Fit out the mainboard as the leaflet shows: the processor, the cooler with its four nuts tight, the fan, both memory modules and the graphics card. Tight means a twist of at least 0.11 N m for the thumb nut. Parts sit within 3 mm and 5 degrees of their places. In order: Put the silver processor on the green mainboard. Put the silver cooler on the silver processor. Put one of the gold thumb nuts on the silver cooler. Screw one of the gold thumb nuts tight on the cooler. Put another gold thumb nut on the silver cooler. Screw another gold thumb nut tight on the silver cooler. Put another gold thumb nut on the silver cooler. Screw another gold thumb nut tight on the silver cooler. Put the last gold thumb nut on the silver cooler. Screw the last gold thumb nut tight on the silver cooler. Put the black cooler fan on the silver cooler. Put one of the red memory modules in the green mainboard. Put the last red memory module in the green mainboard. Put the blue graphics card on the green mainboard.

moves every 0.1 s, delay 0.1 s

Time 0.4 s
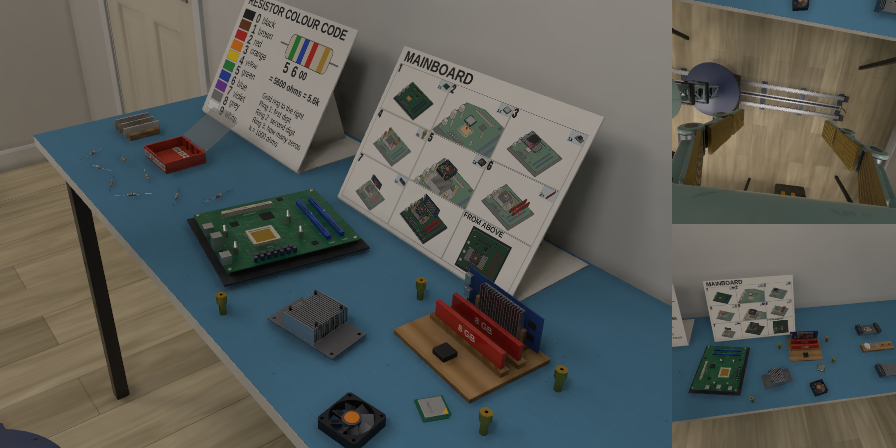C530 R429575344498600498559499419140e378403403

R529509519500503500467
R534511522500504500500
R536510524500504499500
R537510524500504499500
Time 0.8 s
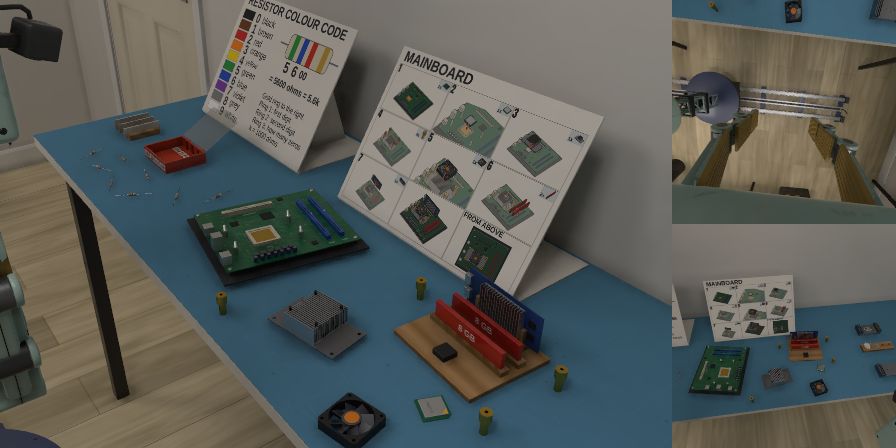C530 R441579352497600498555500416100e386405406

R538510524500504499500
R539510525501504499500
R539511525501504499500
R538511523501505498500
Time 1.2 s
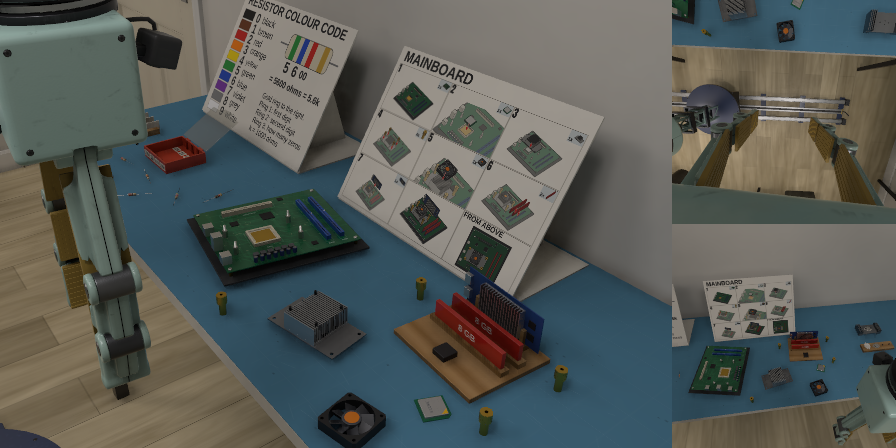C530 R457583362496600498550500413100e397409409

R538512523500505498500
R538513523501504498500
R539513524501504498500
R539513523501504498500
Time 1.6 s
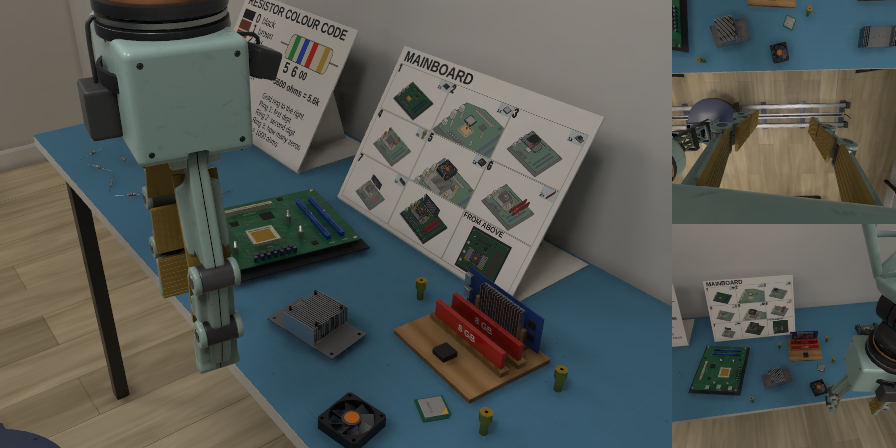C530 R473588371496600498544500410100e408414413

R538511521500504498500
R534509518500504499500
R525506513
R517504509501501498500
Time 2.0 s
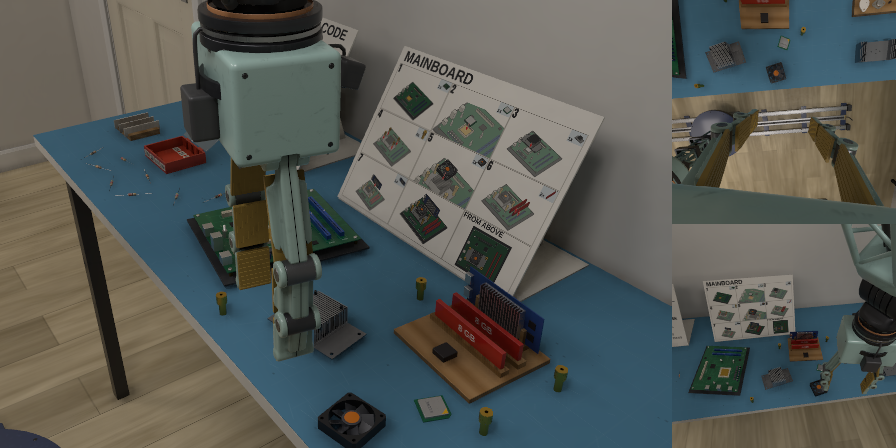C530 R488592379496600498538499408100e419421417

R508502505501501498500
hold
hold
hold
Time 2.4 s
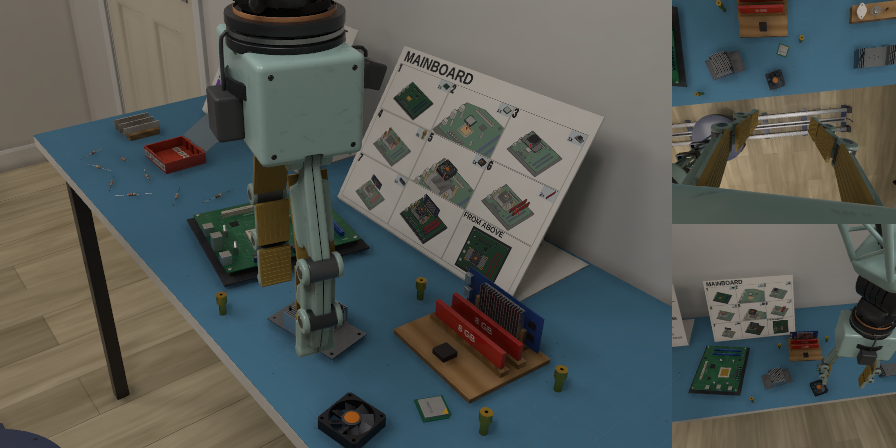C530 R491593381497600498537499407100e422422419

R501500500500500499460
R505502502500500499460
R510504505500501500460
R518507510500502500460
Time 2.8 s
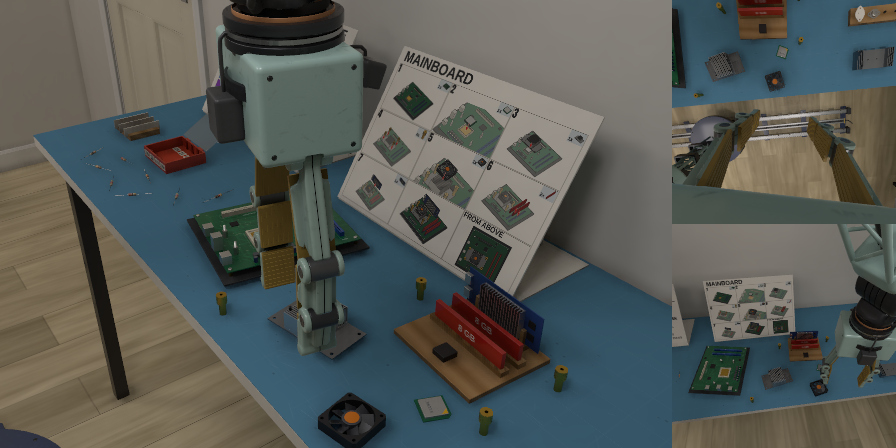C530 R492593382498600498537499407088e421422418

R525510514500502500466
R530512518500502500500
R534513519500503500500
R536512520500504499500
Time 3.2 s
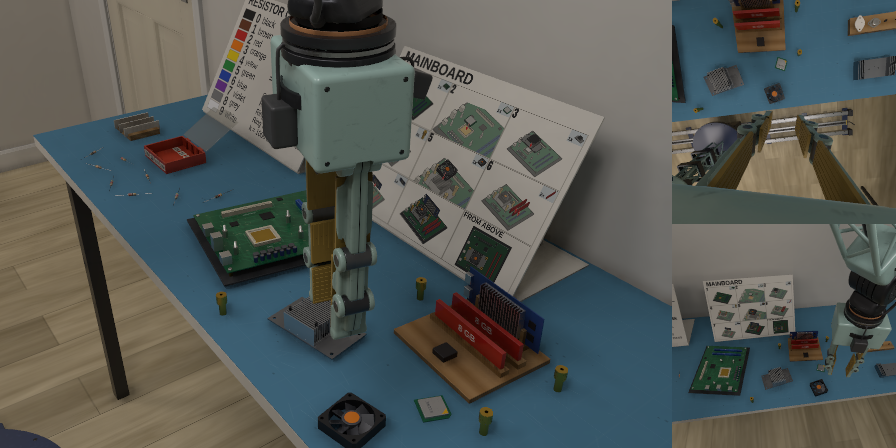C530 R503598388497600499534500406047e429428421

R536512522500504499500
R536515524500503499500
R535519524500503498500
R531527521500503498500
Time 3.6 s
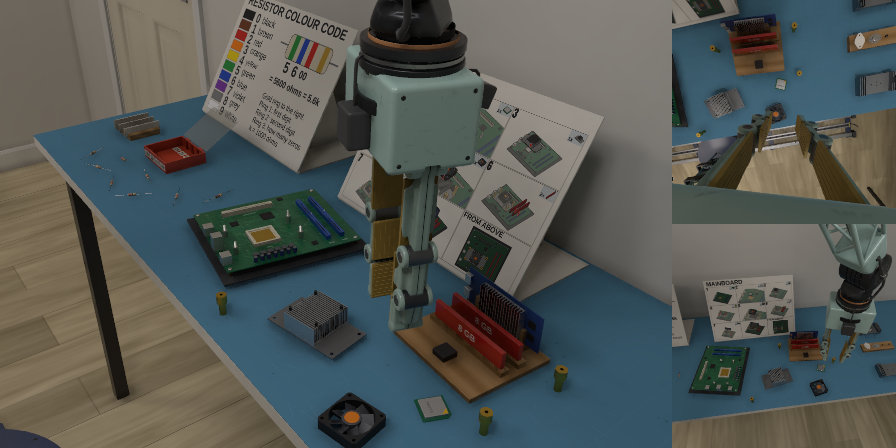C530 R518603397496600498529500404047e439436426

R526533516500503498500
R519539512500503498500
R513541508500503498500
R509538504500503498500
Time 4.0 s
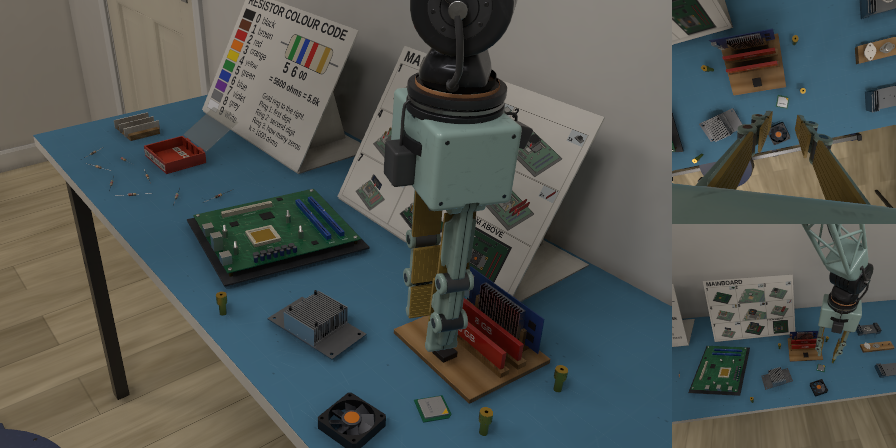C530 R528617403496600498524499403047e450448429

R507533503500503498500
R504523502
R503515501500501498500
hold
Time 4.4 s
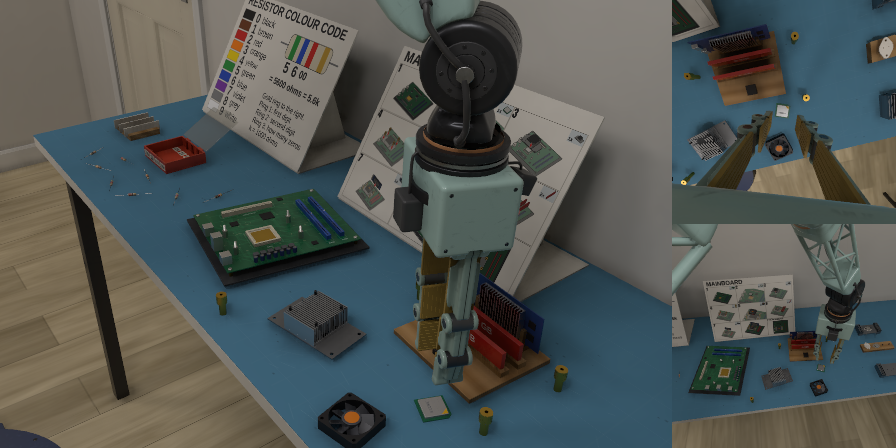C530 R531629405496600498521499402047e456458429

R501502500
hold
hold
R499503500500500500488
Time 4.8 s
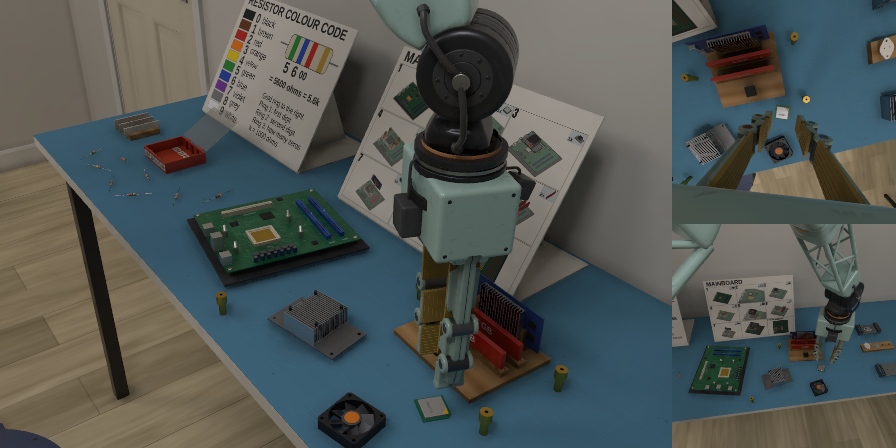C530 R531630405497600498521499402047e457459429

R499506501
R500512501
R501516501
R501520501
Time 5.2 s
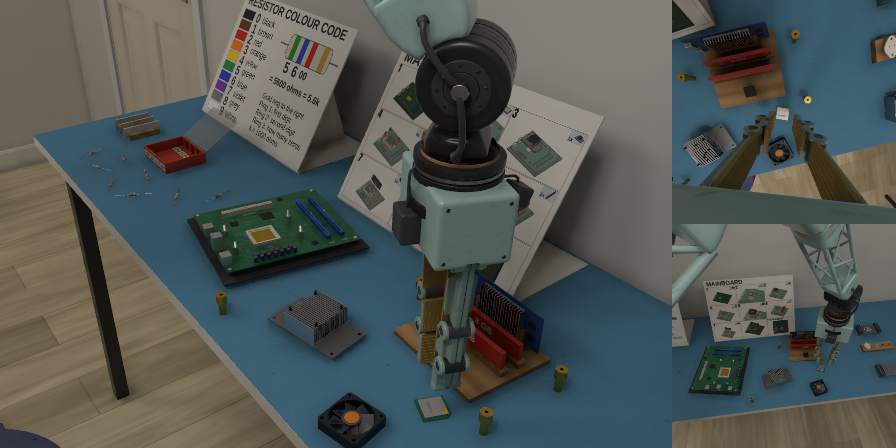C530 R531634405497600499521499402035e458460428

R501521502
R501520501500501499500
R500519500
R500514500
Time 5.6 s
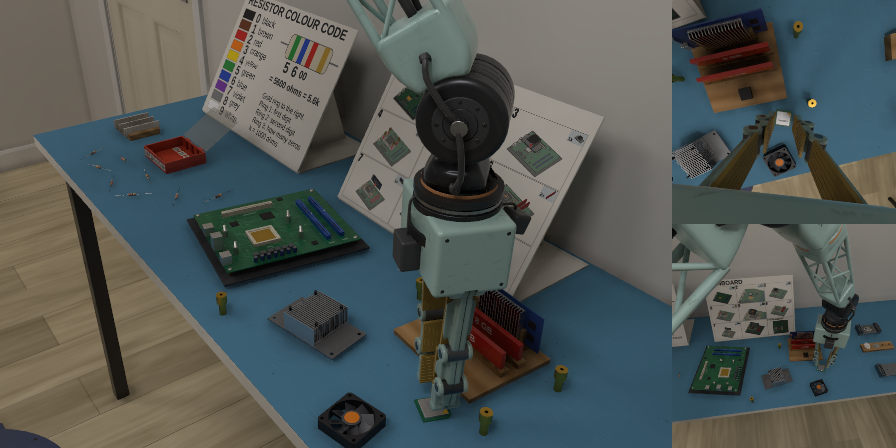C530 R531642406497600499520499402035e461466428

R501508501
R500503501
R500502500
hold
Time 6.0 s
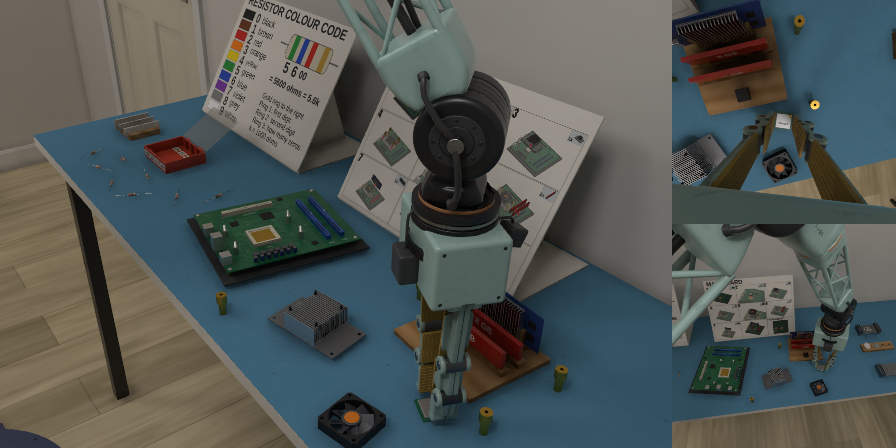C530 R531646406497600499520499402035e462469427

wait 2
R499500500
R499501500
R498502500
R498502500
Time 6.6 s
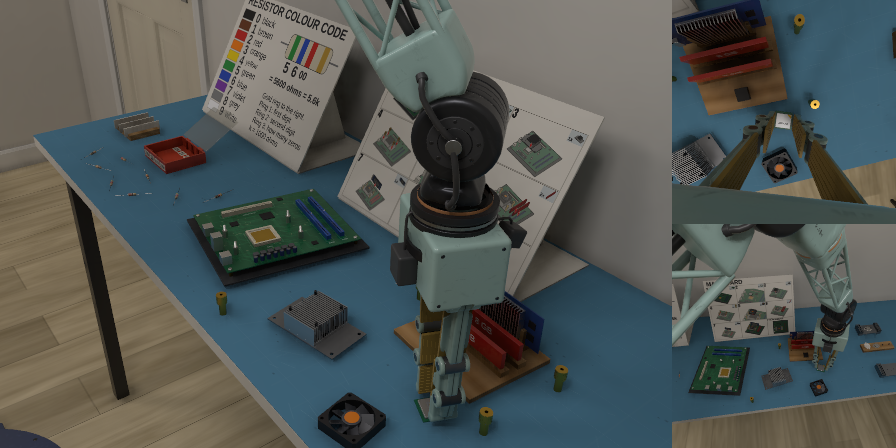C530 R531646406498600499520499402035e462469427

R498503501
R498505501
R499506500
R500505500
